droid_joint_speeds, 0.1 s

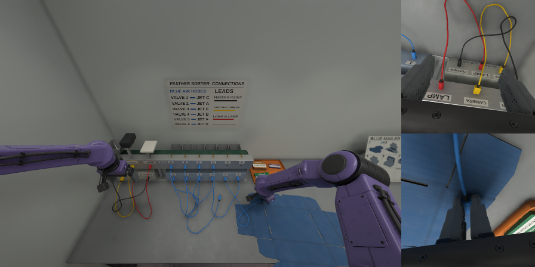R joints 104 26 16 89 -88 -40 142, 513 -367 19, 17 -33 -93, 88 47 0, 13. L joints 155 41 5 115 -47 -49 42, 482 341 257, 17 0 -99, 0 100 0, 94. Torso joints 838. Base. Head 0 38. Camera 136 0 787, 79 0 -62, 0 -100 0

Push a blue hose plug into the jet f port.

[0.07, 0.02, 0.00, 0.08, -0.03, -0.04, 0.00, 1.00, -0.01, 0.00, -0.01, 0.00, -0.02, 0.02, 0.00, 0.00, 0.006, 0.000, 0.000, 0.00, 0.00, 0.00]
